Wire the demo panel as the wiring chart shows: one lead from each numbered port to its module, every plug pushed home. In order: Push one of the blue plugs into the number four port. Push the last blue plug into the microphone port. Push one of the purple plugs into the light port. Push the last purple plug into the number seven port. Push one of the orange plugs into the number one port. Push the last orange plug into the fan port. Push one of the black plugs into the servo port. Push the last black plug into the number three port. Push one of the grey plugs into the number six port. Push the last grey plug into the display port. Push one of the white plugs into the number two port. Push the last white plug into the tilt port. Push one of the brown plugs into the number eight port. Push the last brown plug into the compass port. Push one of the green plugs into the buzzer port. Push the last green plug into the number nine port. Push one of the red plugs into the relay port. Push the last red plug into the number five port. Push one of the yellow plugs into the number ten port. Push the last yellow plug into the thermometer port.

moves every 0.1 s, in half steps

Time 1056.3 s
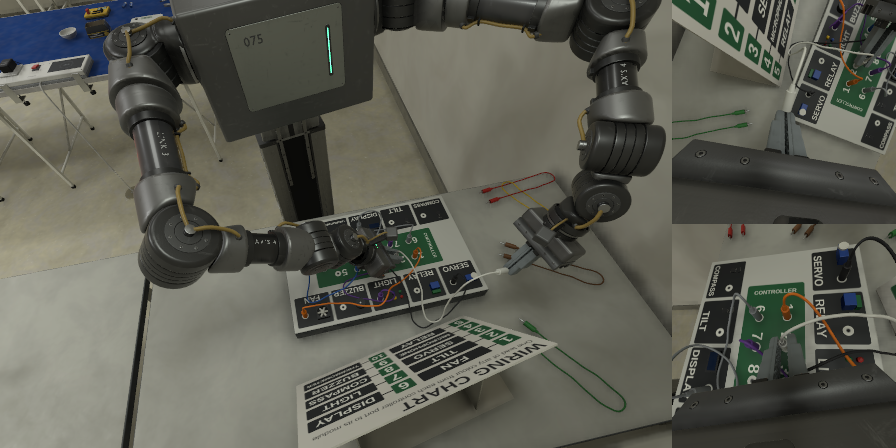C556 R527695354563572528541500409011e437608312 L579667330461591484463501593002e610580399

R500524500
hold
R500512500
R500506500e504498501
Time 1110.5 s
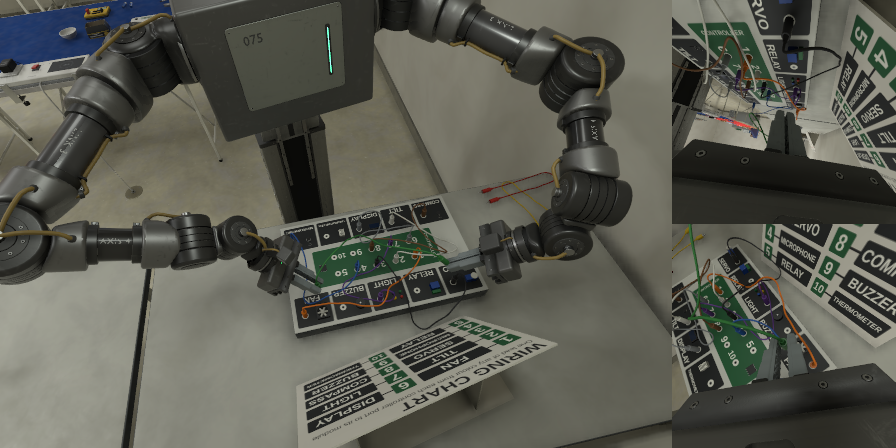C556 R480677327567573486480500402011e382597309 L550669335424564507492500400002e603599390

hold
hold
hold
R518500498
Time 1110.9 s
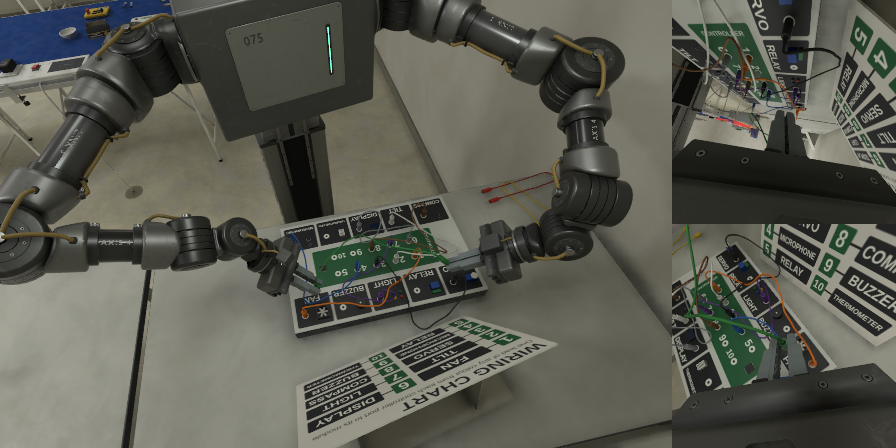C556 R480677327567573486480500402011e382597309 L550670335424564507492500400002e603599390

R536502497
R557506497
R570510497e580506488
R561520498e568512492
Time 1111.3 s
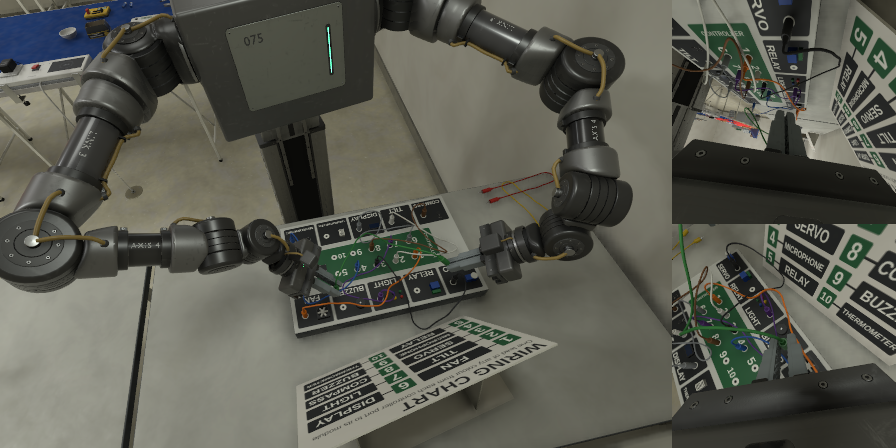C556 R493679326567573486480500402011e394598306 L550670334424564507492500400002e603599390

R544532498e548526499
R520546499e524538505
R504552500
R498544499
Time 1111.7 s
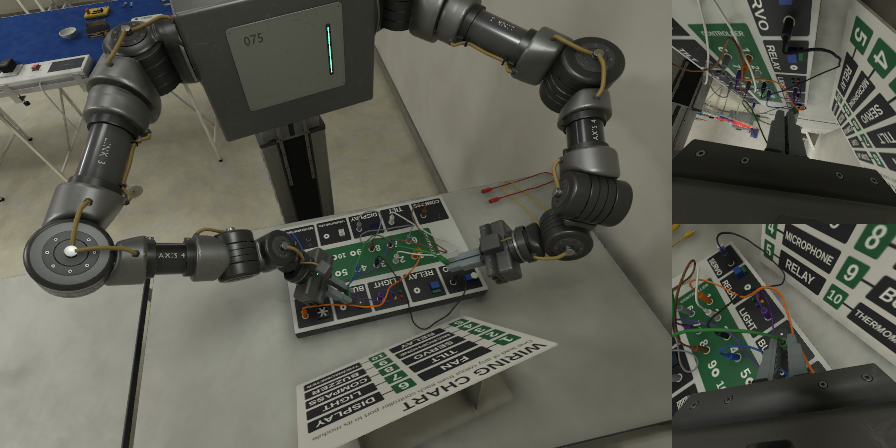C556 R497689325567573486480500402011e400605307 L550670334424564507492500400002e603599390

R498532499
R494516498
R489506496
R480500490
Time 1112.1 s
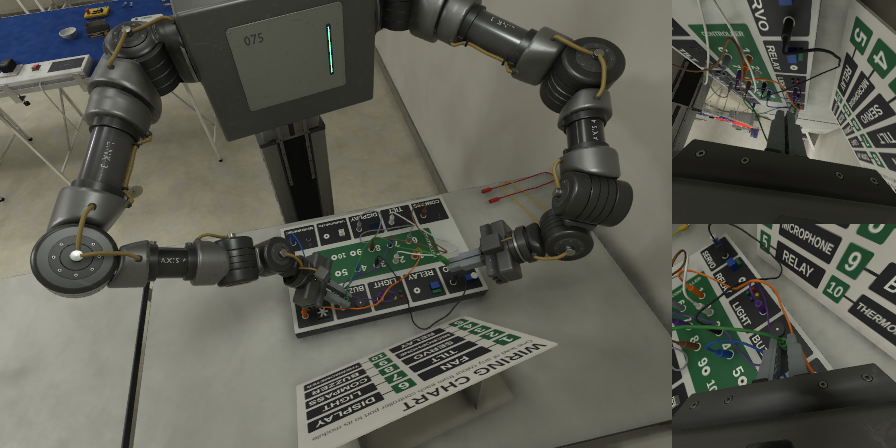C556 R495692325567573486480500402011e399609308 L550670335424564507492500400002e603599390

R473500485
R475500486
R484498492
R494498498
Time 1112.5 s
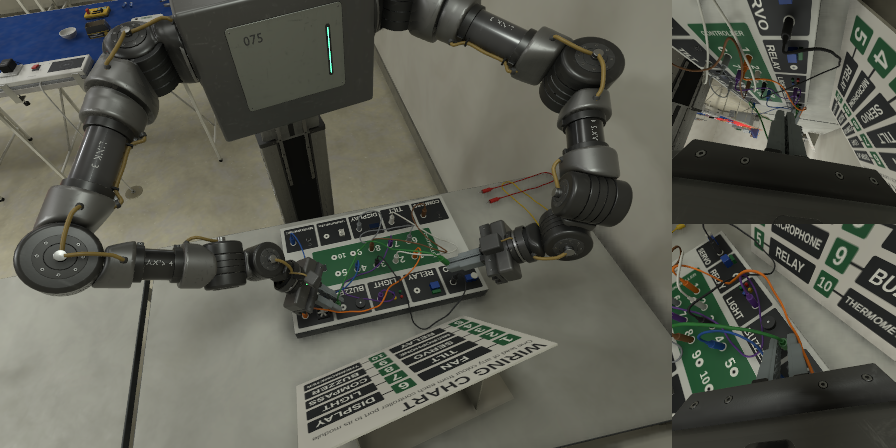C556 R491692322567573486480500402011e394608308 L550670334424564507492500400002e603599390

R504496501
R510496506
R514498508
R510500506
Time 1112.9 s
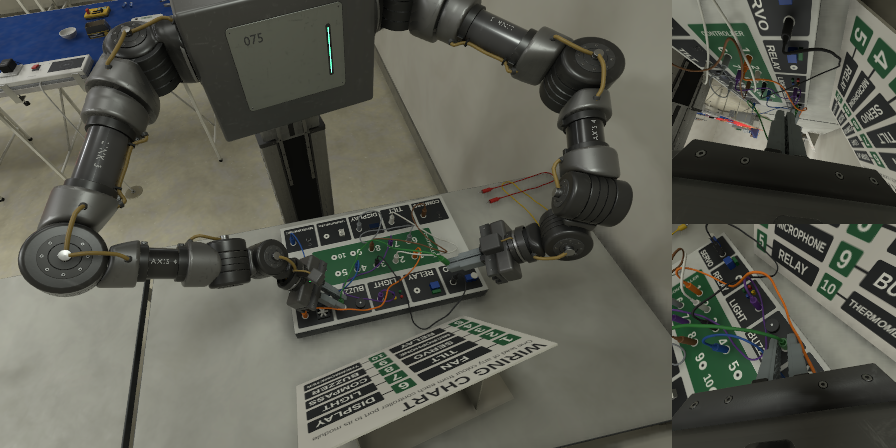C556 R493691323567573486480500402011e396608308 L550670335424564507492500400002e603599390

R506500502
hold
R500502500
R500508500
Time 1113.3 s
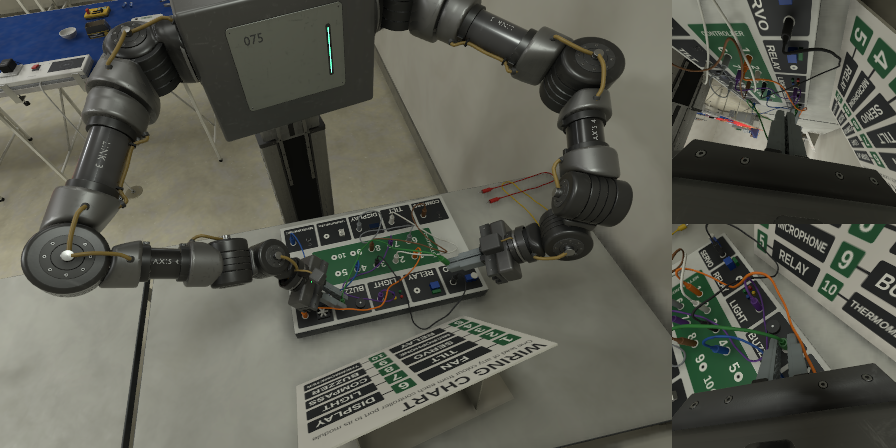C556 R493692323567573486480500402011e396608308 L550670335424564507492500400002e603599390

R499516502
R499522502
R497528501
R498526499e507512503
